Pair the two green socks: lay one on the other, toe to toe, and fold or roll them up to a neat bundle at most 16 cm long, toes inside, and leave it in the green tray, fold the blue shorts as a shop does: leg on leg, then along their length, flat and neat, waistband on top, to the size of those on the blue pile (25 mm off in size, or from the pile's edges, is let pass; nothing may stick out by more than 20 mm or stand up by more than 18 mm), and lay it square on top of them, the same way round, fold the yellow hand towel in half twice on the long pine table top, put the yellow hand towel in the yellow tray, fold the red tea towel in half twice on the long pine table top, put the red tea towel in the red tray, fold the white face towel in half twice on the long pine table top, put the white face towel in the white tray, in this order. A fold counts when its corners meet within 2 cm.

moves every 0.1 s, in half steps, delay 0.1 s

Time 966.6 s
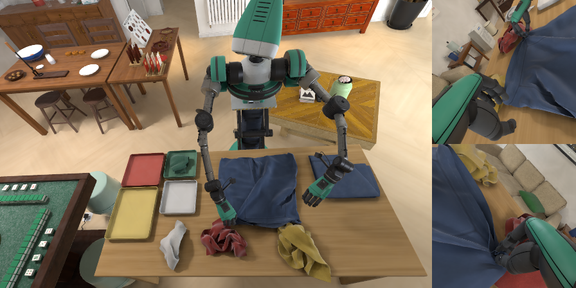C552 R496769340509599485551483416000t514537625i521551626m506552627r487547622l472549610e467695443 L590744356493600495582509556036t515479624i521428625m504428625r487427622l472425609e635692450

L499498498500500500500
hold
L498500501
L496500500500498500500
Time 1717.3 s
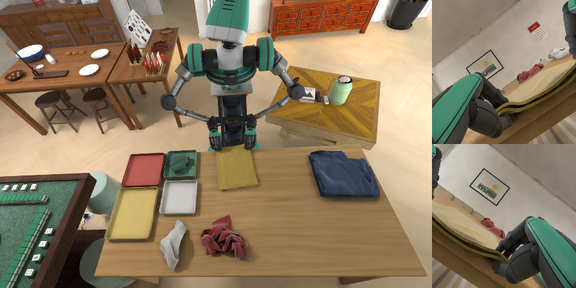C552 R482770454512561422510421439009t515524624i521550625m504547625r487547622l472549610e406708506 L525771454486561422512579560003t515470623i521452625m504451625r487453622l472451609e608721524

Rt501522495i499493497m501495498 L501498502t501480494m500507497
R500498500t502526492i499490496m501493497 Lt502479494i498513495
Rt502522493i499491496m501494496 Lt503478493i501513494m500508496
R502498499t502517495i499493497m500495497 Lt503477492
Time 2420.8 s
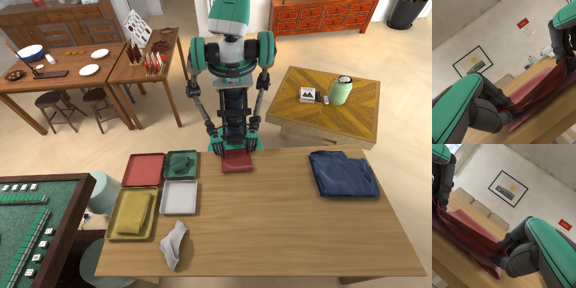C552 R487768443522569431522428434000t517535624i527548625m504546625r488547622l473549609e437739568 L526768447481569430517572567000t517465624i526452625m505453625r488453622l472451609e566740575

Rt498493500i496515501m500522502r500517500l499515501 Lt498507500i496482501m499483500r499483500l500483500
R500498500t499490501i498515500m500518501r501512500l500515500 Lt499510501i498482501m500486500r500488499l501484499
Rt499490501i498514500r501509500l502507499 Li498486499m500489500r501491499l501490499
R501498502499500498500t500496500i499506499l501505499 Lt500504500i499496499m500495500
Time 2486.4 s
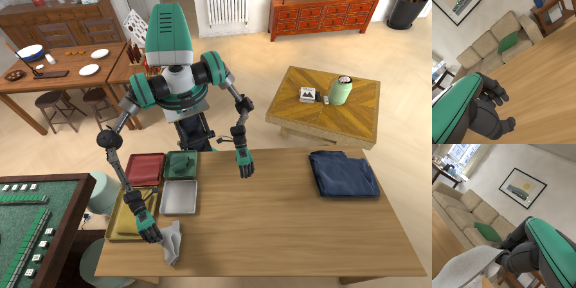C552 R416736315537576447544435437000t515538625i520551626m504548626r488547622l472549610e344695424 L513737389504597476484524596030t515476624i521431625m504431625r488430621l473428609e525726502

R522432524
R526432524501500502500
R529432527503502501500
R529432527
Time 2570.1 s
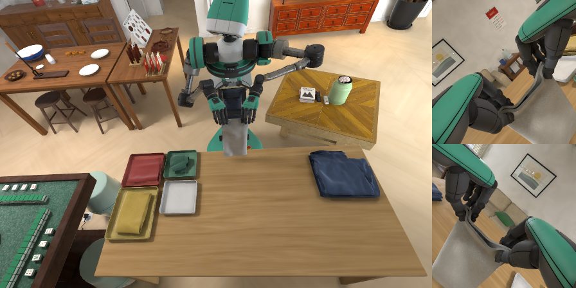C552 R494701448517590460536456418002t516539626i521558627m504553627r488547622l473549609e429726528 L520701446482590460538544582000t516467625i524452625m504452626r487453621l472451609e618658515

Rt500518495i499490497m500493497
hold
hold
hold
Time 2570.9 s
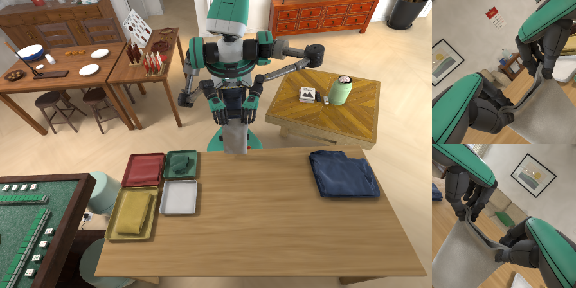C552 R494701448517590460536456417002t516539626i522559627m504554627r488547622l473549609e429726528 L520701446482590460538544582000t516467625i524452625m504452626r487453621l472451609e618658515

hold
hold
hold
hold
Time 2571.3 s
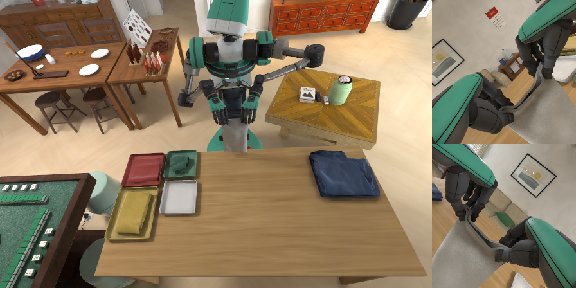C552 R494701448517590460536456417002t516539626i522559627m504554627r488547622l473549609e429726528 L520701446482590460538544582000t516467625i524452625m504452626r487453621l472451609e618658515

hold
hold
hold
hold
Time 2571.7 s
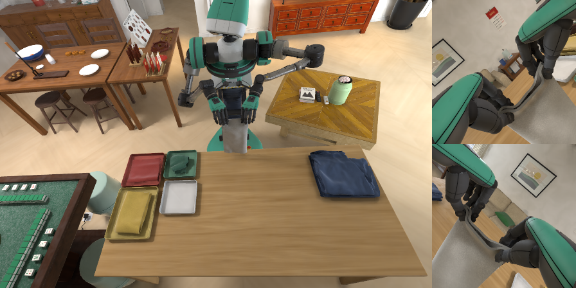C552 R494701448517590460536456417002t516539626i522559627m504554627r488547622l473549609e429726528 L520701446482590460538544582000t516467625i524452625m504452626r487453621l472451609e618658515

hold
hold
hold
hold
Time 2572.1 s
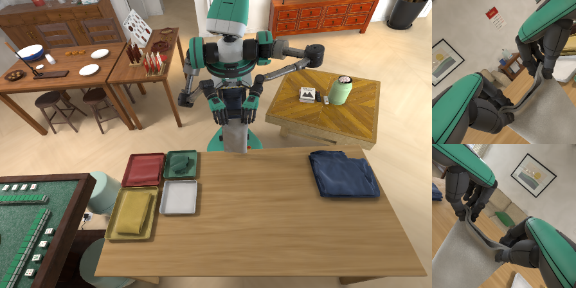C552 R494701448517590460536456417002t516540626i522559627m504554627r488547622l473549609e429726528 L520701446482590460538544582000t516467625i524452625m504452626r487453621l472451609e618658515

hold
hold
hold
hold
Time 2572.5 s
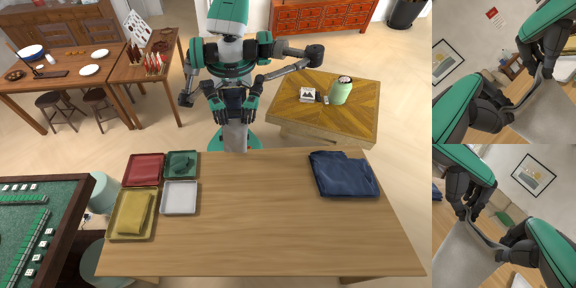C552 R494701448517590460536456417002t516540626i522559627m504554627r488547622l473549609e429726528 L520701446482590460538544582000t516467625i524452625m504452626r487453621l472451609e618658515

hold
hold
hold
hold
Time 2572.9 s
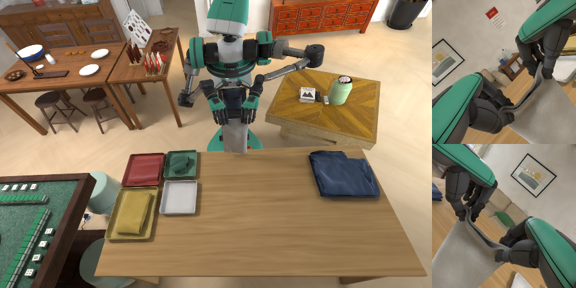C552 R494701448517590460536456417002t516540626i522559627m504554627r488547622l473549609e429726528 L520701446482590460538544582000t516467625i524452625m504452626r487453621l472451609e618658515

hold
hold
hold
hold
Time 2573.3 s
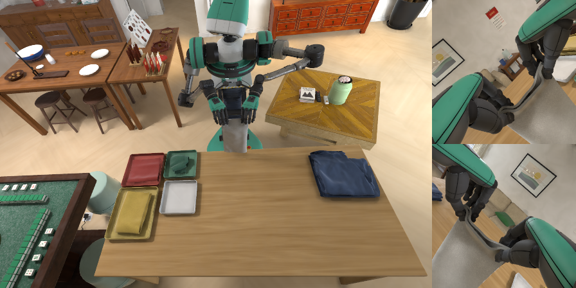C552 R494701448517590460536456417002t516540626i522559627m504554627r488547622l473549609e429726528 L520701446482590460538544582000t516467625i524452625m504452626r487453621l472451609e618658515

hold
hold
hold
hold
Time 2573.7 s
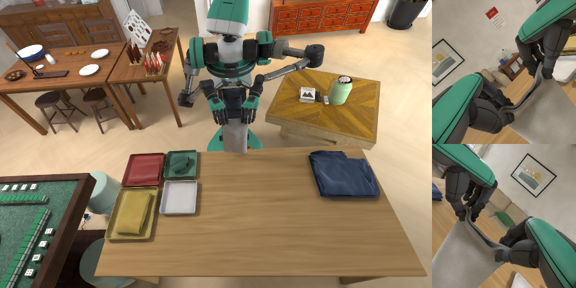C552 R494701448517590460536456417002t516540626i522559627m504554627r488547622l473549609e429726528 L520701446482590460538544582000t516467625i524452625m504452626r487453621l472451609e618658515

hold
hold
hold
hold
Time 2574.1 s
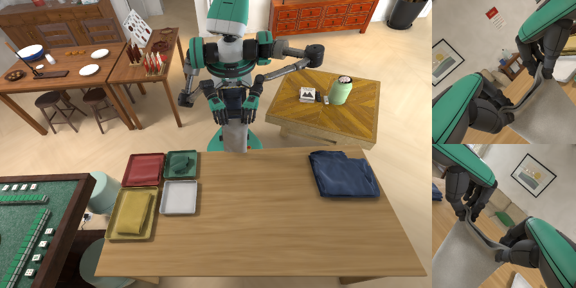C552 R494701448517590460536456417002t516540626i522559627m504554627r488547622l473549609e429726528 L520701446482590460538544582000t516467625i524452625m504452626r487453621l472451609e618658515

R500500506 L500500506
R500500513503500501500 L500500513502500499500
R500500522505500502500 L501500521506500498500
R500500530508500504500 L502500529509500497500
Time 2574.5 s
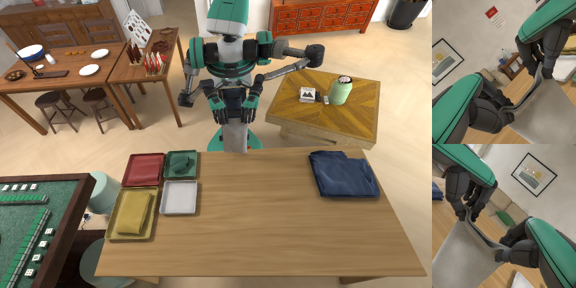C552 R494701450517590461536457417002t516540626i522559627m504554627r488547622l473549609e429726528 L520701448482590461538543582000t516467625i524452625m504452626r487453621l472451609e618658516

R501504536510500505500 L503504537511500494500
R502508540513500506500t500519494i499489496 L501508542512500493500
R501514542515500507500t501521493i499488496m501492496 L501512542514500493500
R501516542516500509500t501523492i499487495m501491496 L503516542516500492500
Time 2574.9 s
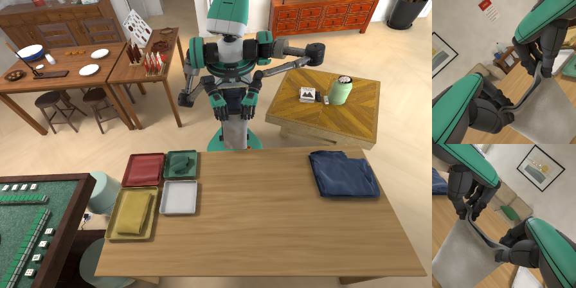C552 R494703458514594468537465414002t516539626i522558627m504554627r488547622l473549609e429726528 L520703456485594469539535585000t516467625i524452625m504452626r487453621l472451609e619657517

R502524540516500509500t501525491i498486495 L502524540517500494500e499490503
R501532536515500507500t501527490m501490496 L501532536517500494500
R501538525513500506500t501529489i498485494m501490495 L499538526512500493500
R499542513 L499542515
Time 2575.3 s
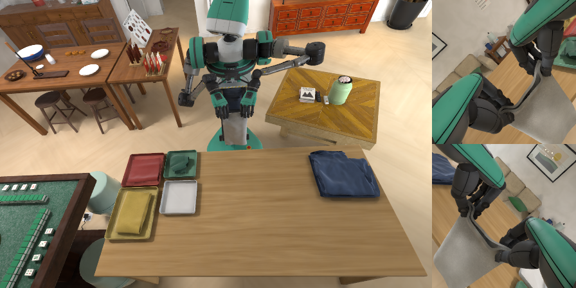C552 R495709467509597478539476411001t516539626i521558627m504553627r488547622l473549609e429727530 L520708464490597479541523588000t516467625i524452625m504452626r487453621l472451609e618656517

R500544504 L500544506
R499544503 L501546502
R499542503 L501544502
R498536501 L501538502
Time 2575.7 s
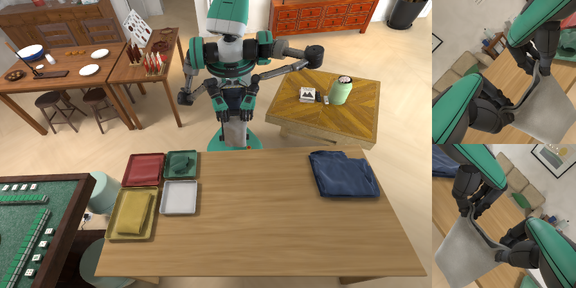C552 R495718468508598480539479410001t516540626i522558626m505553627r488547622l473549609e427729536 L520718466491598481541521589000t516467625i524452625m504452626r487453621l472451609e617659515

R497528499 L500528500
R499518498 L502518499
L502508499
hold
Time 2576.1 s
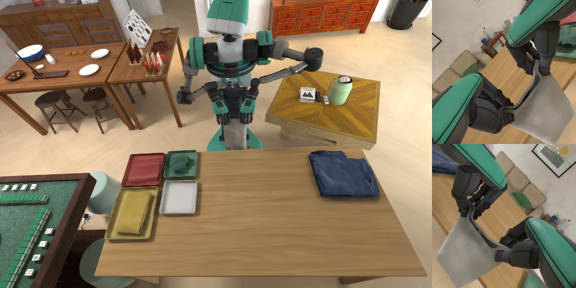C552 R495723468508598480539479410001t516540626i522558626m505553627r488547622l473549609e425730540 L520723466491598481541521589000t516467625i524452625m504452626r487453621l472451609e617663514

hold
R497500499
hold
L499500498e499492498
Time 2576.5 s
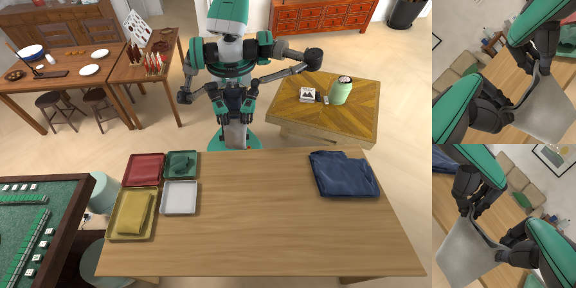C552 R495723468508598480539479410001t516540626i522558626m505553627r488547622l473549609e425730540 L520723466491598481541521589000t516467625i524452625m504452626r487453621l472451609e617663514

R497500493 L500502494
R498502484 L501502485
R498502473497500499500 L501502474498502501500
R497506465495500498500 L502504465496502501500
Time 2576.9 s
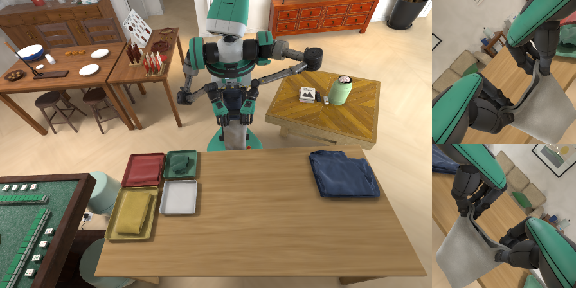C552 R495724466509598480539478410001t516540626i522558626m505553627r488547622l473549609e425731539 L520723464491598481541521589000t516467625i524452625m504452626r487453621l472451609e617662514

R498508456495500498500 L501508457494500502500
R498508449495502498500 L501510451493500503500
R497510448493502498500 L502510448493500503500
R496512448493500498500 L502510448494500502500e489504489
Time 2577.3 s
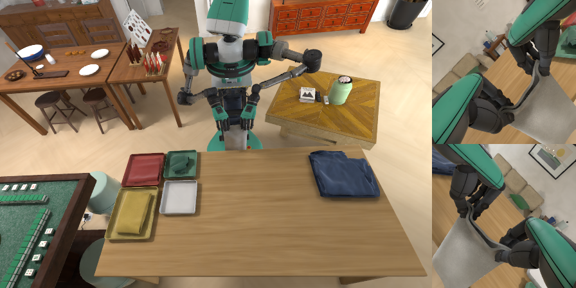C552 R495725456510597477538475411001t516540626i522558626m505553627r488547622l473549609e426730537 L520725455489597477541526588000t516467625i524452625m504452626r487453621l472451609e615664512

R496512448492500496500 L501512451495500504500e487504488
R496510448492500496500 L500512449493500503500e489508489
R498512449492500496500 L500512449493500503500e487512488
R498514449492500496500 L500512449493500503500e487512488
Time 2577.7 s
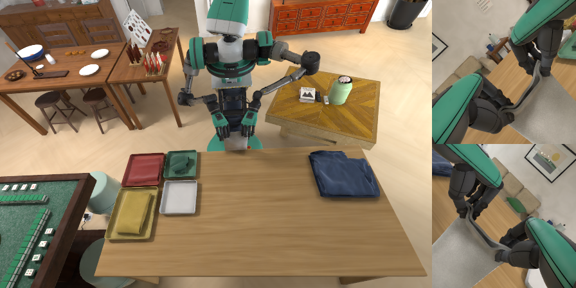C552 R494728446512595473538470412001t516540626i522558627m505553627r488547622l473549609e428729535 L520727444487595473540530586000t516467625i524452625m504452626r487453621l472451609e613665510

R498514449492500496500 L503516450493500503500e487516488
R498514449490502497500 L501516451491498503500e487518488
R496516450490502497500 L501518451491498505500
R496516450492502496500 L501516451493500505500
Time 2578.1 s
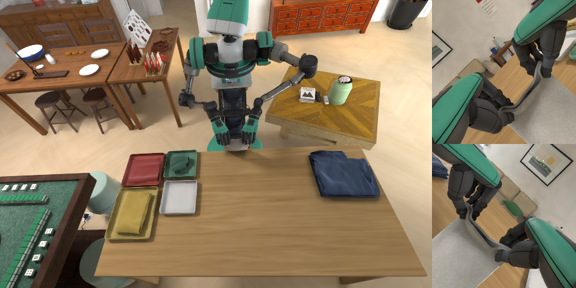C552 R494731435514594468537465414001t516540626i522558627m505553627r488547622l473549609e429729532 L520731433485594468539535585000t516467625i524452625m504452626r487453621l472451609e610668507

R497518452492502496500m500490495 L501518452493500503500
R499520451490502497500 L501518451491498503500
R499518451490502497500 L501520452491498503500
R499518451492500496500 L501520452493498503500
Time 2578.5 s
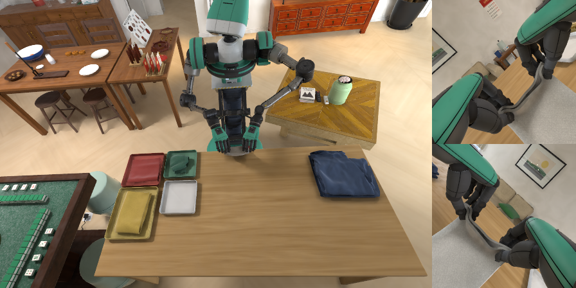C552 R494735425515591463535460415001t516540626i522558627m504553627r488547622l473549609e432728529 L520735423483591463537540584000t516467625i524452625m504452626r487453621l472451609e606673504

R497520452492500496500 L501520452493500503500
R497520452492502496500 L501522452493500503500e476522488
R498522454492502496500 L501522452493498503500e474522488
R498524454493502498500 L501520452493498503500e472528489
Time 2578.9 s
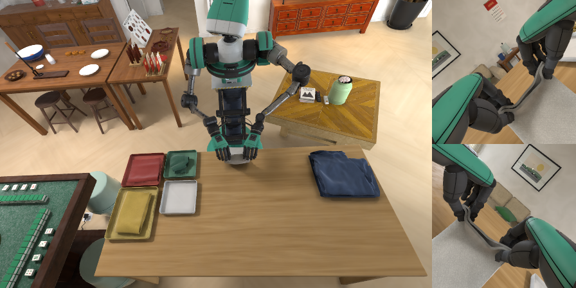C552 R494740415517589458533455417001t516540626i522558627m504553627r488547622l473549609e435727526 L520739413482589459536545582000t516467625i524452625m504452626r487453621l472451609e602678502

R497524452491502499500 L501522452493498503500e471532492
R498524454491502499500 L502524454493500503500e469534492
R496524455492502496500 L500524455493500503500e468536495
R497524458492502496500 L500524460493498503500e468534495
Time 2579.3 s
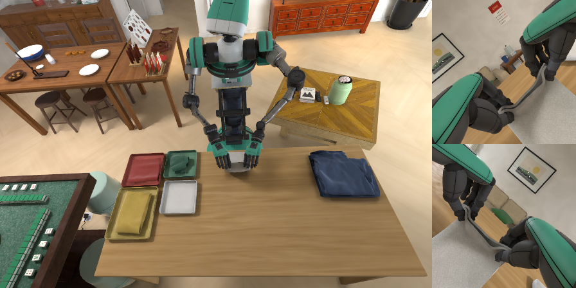C552 R494745405518587454532451419001t516540626i522559627m504554627r488547622l473549609e438725522 L520744402480587455535549580000t516467625i524452625m504452626r487453621l472451609e595684500

R497520463 L502522465494498502500e471530496
R498516471496500500500 L503516473
R499508479496500500500 L502510482496500501500
R498504488 L500506489
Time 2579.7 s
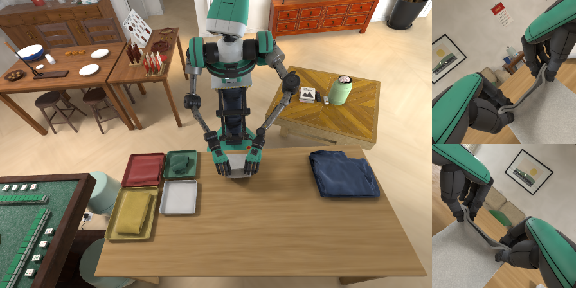C552 R494749397519585451531448421001t516540626i522559627m504554627r488547622l473549609e442722517 L520748396479585452533552579000t516467625i524452625m504452626r487453621l472451609e589689499

Rt501526491i499485495m501491496
Rt501523492i499486496
R498500501t500517495i499489497m500493497
hold
hold
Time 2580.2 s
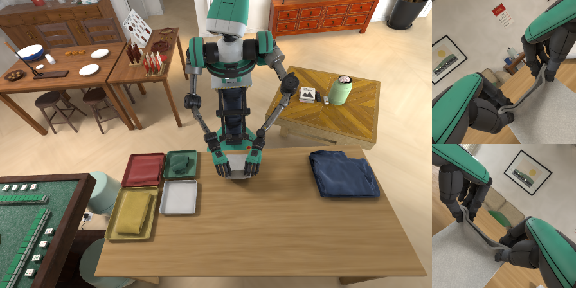C552 R493749396519585450531447421002t516540626i522558627m504554628r488547622l473549609e442721516 L520748395479585451533553578000t516467625i524452625m504452626r487453621l472451609e588691499

hold
R500498504t500520494i498489496m501492496 L501498504
R499496509500502500500t501522493i498488496 L501496508499498498500
R499494515499504498500t500520494i499489496 L502492516497496499500
R498492524497504499500t501522493i499487496 L503490525498496501500
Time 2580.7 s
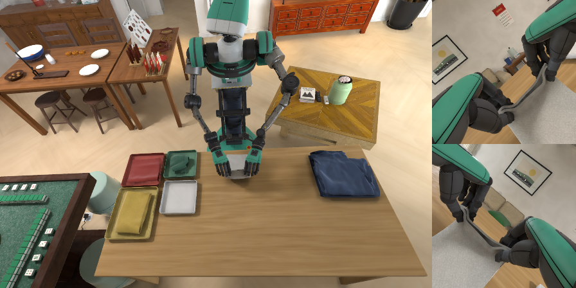C552 R493749397519585450530447421001t516540626i521559627m504554627r488547622l473549609e442722517 L520748395479585451533553578000t516467625i524452625m504452626r487453621l472451609e588691499

R497492533498504501500t501520494i499488496 L501490532498496501500
R498496539498504501500t501522493i499487496e487524535 L501494536498496501500
R498500541497502499500t501524492i499486495m501491496 L502500540498498501500
R500502540497500499500t501526491i499485495 L503504542496500501500
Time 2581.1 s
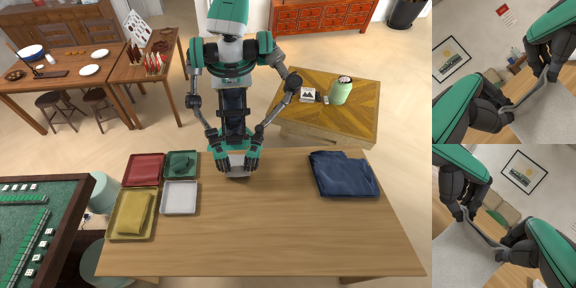C552 R493748404518584449528446421001t516540626i521559627m504554627r488547622l473549609e441727523 L520746401480584449530555578000t516467625i524452625m504452626r487453621l472451609e594692502

R499506539496500500500t502528490i499484494m501490495 L503506542
R498510539496500500500t502529489 L503510542496500501500e524510519
R498512539497500499500 L504512539496500501500
R499514537496500500500 L503516537496500501500
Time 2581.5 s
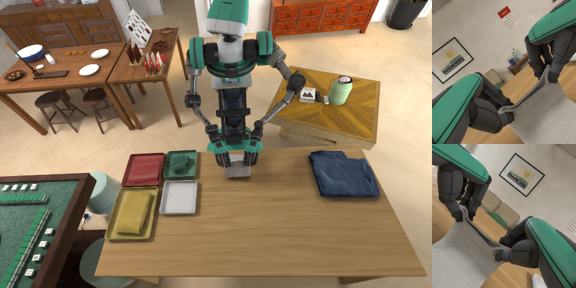C552 R493749412519582446527443422001t516540626i523558627m504554628r488547622l473549609e439732532 L520747410480582447529557577000t516467625i524452625m504452626r487453621l472451609e599694506

R499518537495500498500 L503518535496500501500
R499522537495500498500 L503522535496500501500
R498524535496500500500 L503524535494500502500
R500526534496500500500i497484494 L503524535494500502500
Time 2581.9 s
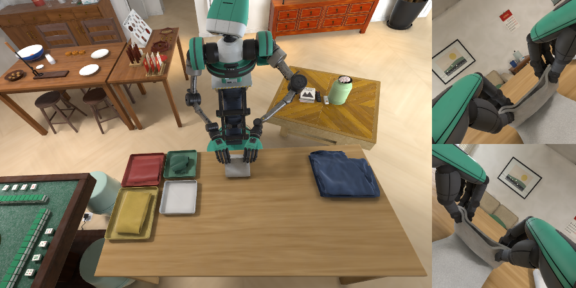C552 R494752420520580443526440424001t517541626i523558627m504554628r488547622l473549609e439735540 L520751418479580444528559575000t516467625i524452625m504452626r487453621l472451609e603699510

R499526532495500498500 L503526535494500502500
R499526532493500498500e499510539 L502526533493500503500
R499526532492500496500e502508540 L504528533493500503500
R497528533492500496500e507508542 L504530533493502503500
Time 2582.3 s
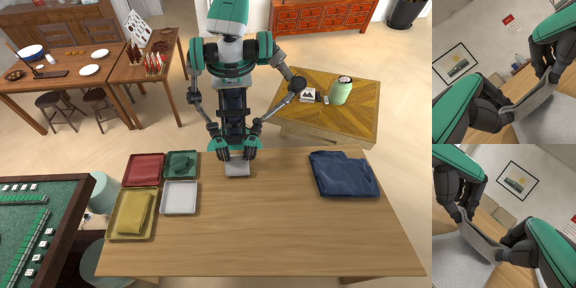C552 R494758427521577440526437427001t516541626i521559627m504554627r488547622l473549609e440738549 L521756425477577441527564572000t516467625i525451625m504452626r487453621l472451609e604704515

R497530533493500498500e511508541 L502530533493500503500
R499528530493500498500 L503528531494500500500
R499524526495500498500 L502524527494500500500e502512510
R498520522495500498500 L503522520494500502500
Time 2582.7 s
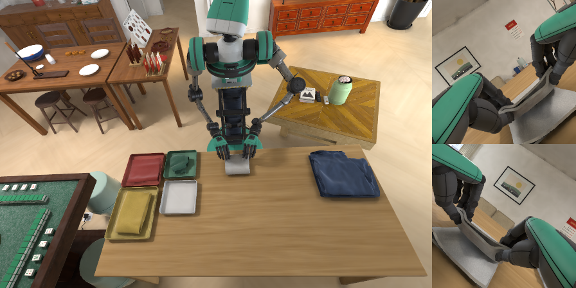C552 R494763433522574436525432431001t516541626i521559627m504554628r488547622l473549609e442740557 L521762431476574437526568569000t516467625i525451625m504452626r487453621l472451609e605709520

R497514514 L503516514
R499510509 L503510509
L502504506
hold
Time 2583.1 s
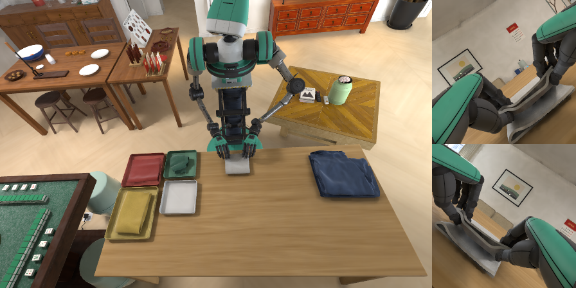C552 R494767437523572434524430432001t516541626i521559627m504554628r488547622l473549609e443740561 L521765435475572435525570567000t516467625i525451625m504452626r487453621l472451609e605710521

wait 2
R498500501
R499500503498500501500 L503500501498500501500
R500502504497500499500 L505500502
R500502506497500499500 L506502504498500501500
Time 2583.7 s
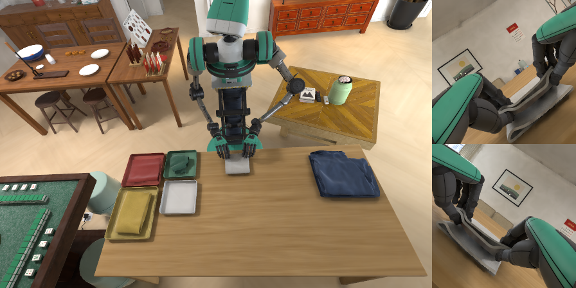C552 R494767437523572434524430433001t516541626i521559627m504554628r488547622l473549609e443740562 L521765435475571435525570567000t516467625i525451625m504452626r487453621l472451609e605711521

R500502506497502499500 L506502504496500501500
R500502506496502500500 L506502504
R500502504 L506500504497500499500
R499502503
